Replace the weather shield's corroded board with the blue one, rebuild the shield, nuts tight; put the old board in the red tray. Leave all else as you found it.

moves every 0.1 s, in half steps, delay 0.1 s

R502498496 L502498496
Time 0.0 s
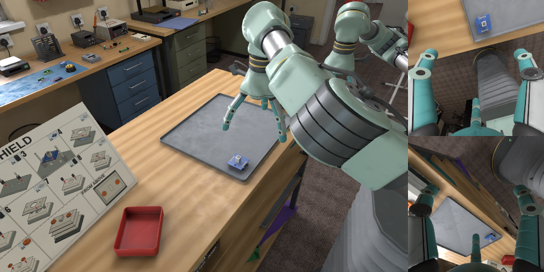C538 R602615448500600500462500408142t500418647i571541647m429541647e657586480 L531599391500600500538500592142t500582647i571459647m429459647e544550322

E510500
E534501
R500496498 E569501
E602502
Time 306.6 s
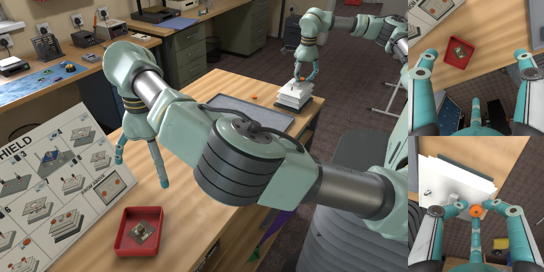C538 R602635518500600500566500575034t500475647i522512647m478512647e669583497 L466606366500600500554500584142t500582647i571459647m429459647e510556312

R503496497499360502500
R503496497499358502500
R501496498500366500500
R500496497500406500500
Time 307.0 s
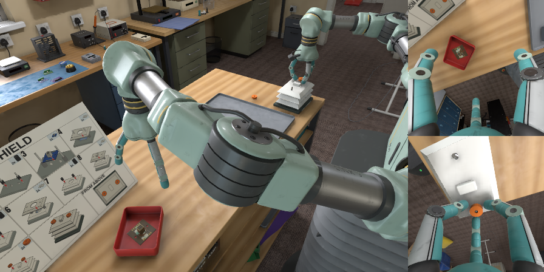C538 R602635518500600500486500599034t500475647i522512647m478512647e669580497 L466606366500600500554500584142t500582647i571459647m429459647e511557312

hold
hold
hold
hold
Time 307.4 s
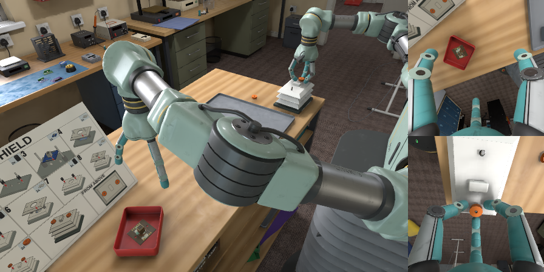C538 R602635518500600500457500590034t500475647i522512647m478512647e669579497 L466606366500600500554500584142t500582647i571459647m429459647e511557312

Rt500506500i495498500m505497500
R501498498502504501500
Rt500506500i495497500m505497500
R501498498500506500500t500506500i495497500m505497500
R501496498500508500500t500502500i495497500m505497500
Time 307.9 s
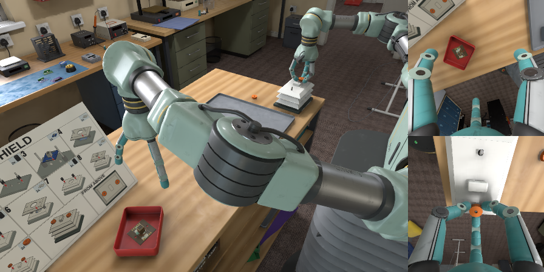C538 R602635518500600500458500591023t500481647i517510647m483510647e669579497 L466606366500600500554500584142t500582647i571459647m429459647e511557312

R500498497500518500500t500503498i497498498m503498498
R501498498500556500500t500507496i492495495m508495495
R501498498500598500500t500512494i487493492m513493492
R501496498500630500500t500509496i490495495m510494495
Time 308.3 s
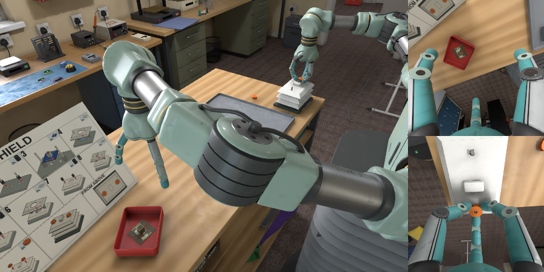C538 R602635518500600500477500597020t500482647i516509646m485509647e669580497 L466606366500600500554500584142t500582647i571459647m429459647e511557312

R500494497500640500500t500509496i489495495m509493495
R500494497500644500500t500510495i488495494m510492494
R500494497500644500500t500511495i487494493m512491493
R501494496500644500500t500512495i486493493m513491493
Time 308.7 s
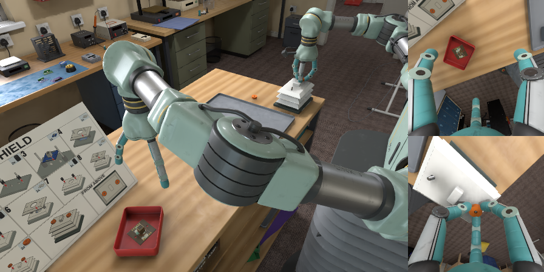C538 R602635518500600499558500581020t500482646i516509646m485509646e669582497 L466606366500600500554500584142t500582647i571459647m429459647e511557312

R501494496501642498500i487493493
R501494496501642498500
R500496497500642500500m513490493
R500496497502644501500e493504502
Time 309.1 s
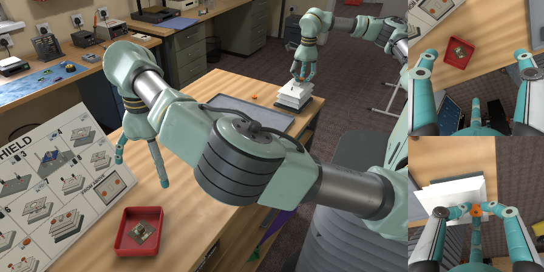C538 R602635518500600500600500508019t500483646i515509646m485510646e669584497 L466606366500600500554500584142t500582647i571459647m429459647e511557312

R500494497500644500500
R500494497501644498500
R500496497500644500500
R500496497500644500500
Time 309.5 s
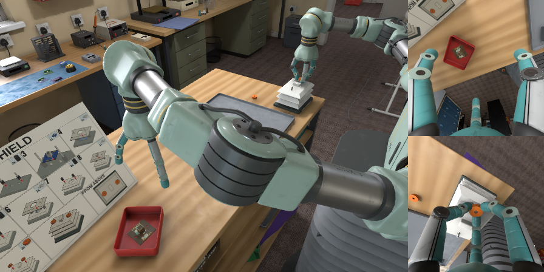C538 R602635518500600500561500421019t500483646i516510646m485510647e669586498 L466606366500600500554500584142t500582647i571459647m429459647e511557312

R500496497500642500500
R500496497500642500500
R500496497501642498500
R501496498500644500500
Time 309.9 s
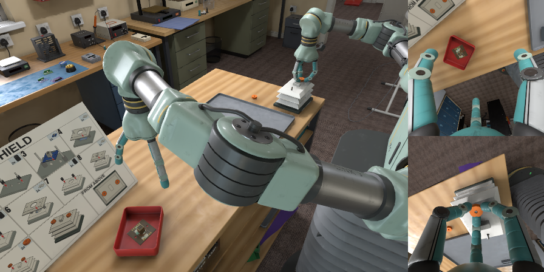C538 R602635518500600500479500402019t500483647i516509646m485510647e669588498 L466606366500600500554500584142t500582647i571459647m429459647e511557312

R500496497500644500500t500511495i486492493m512489492
R501494498500644500500
R503494497500642500500
R503494497500642500500
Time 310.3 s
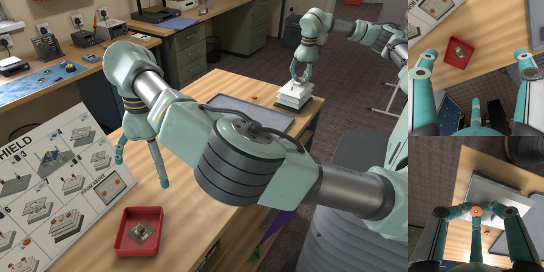C538 R602635518500600500417500444019t500483647i516509646m486510646e668590498 L466606366500600500554500584142t500582647i571459647m429459647e511557312

R501494496500644500500
R501494496500644500500
R500494497500636500500i486493493m511488493e489508501
R501494498500594500500
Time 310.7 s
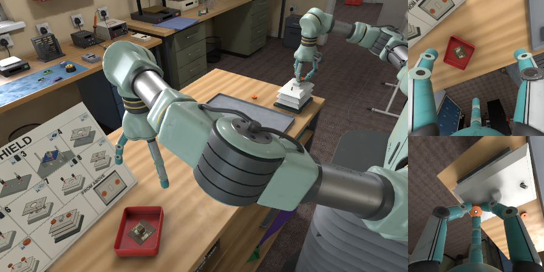C538 R602635518500600500407500538019t500483647i516509646m485509646e668593498 L466606366500600500554500584142t500582647i571459647m429459647e511557312

R501494498500548500500
Rt500510496i488494495m510490494
Rt500508497i491495496m508491495
hold
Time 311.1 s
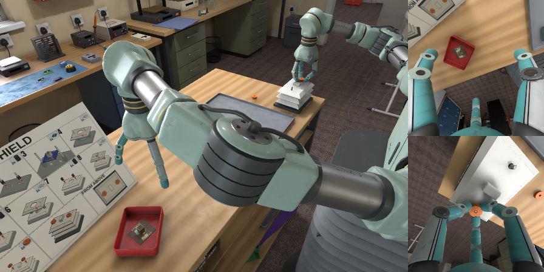C538 R602635518500600500417500556020t500482647i516509647m485509647e667593498 L466606366500600500554500584142t500582647i571459647m429459647e511557312

R503494497500498500500t500507497i493496496m506494496
R503494497500484500500t500502499i497499499m502498499
R501496498500464500500t500499500i500501500m499500500
R501496498500426500500t500498500i502501500m498501500
R501496498500392500500t500497500i503501500m498502500
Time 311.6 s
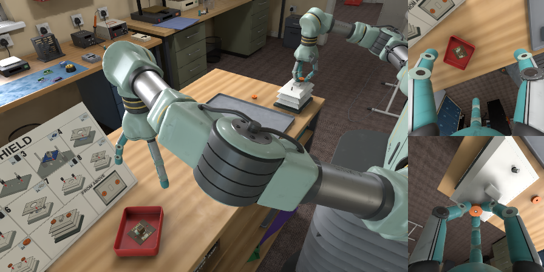C538 R602635518500600500408500539024t500480648i517511647m483509647e668592498 L466606366500600500554500584142t500582647i571459647m429459647e511557312

R501496496500368500500t500496500i504501500m497503500
R501498496502360501500t500495500i504502500m496503500
R501498496502360501500
R501496498500360500500t500499499
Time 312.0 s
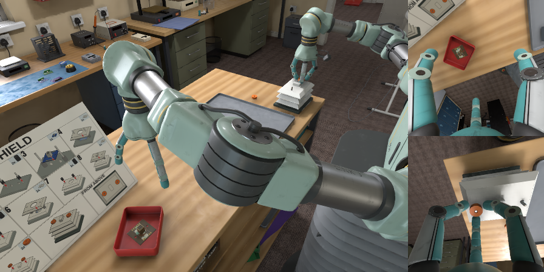C538 R602635518500600500405500469032t500476647i521512647m480512647e668591498 L466606366500600500554500584142t500582647i571459647m429459647e511557312

R500496497500360500500t500500499
R500496497500358500500
R501498496500358500500
R501498496500360500500
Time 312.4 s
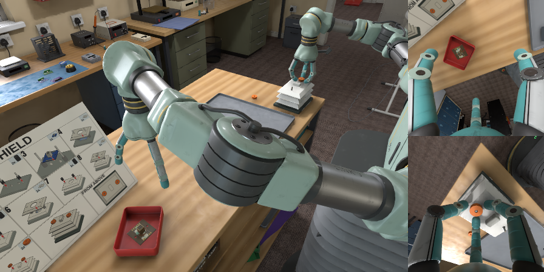C538 R602635518500600499472500404034t500475647i522513647m479513647e668588498 L466606366500600500554500584142t500582647i571459647m429459647e511557312

R500496497502360501500
R500496497502360501500
R501496498502358501500
R503498497500358500500m499501500
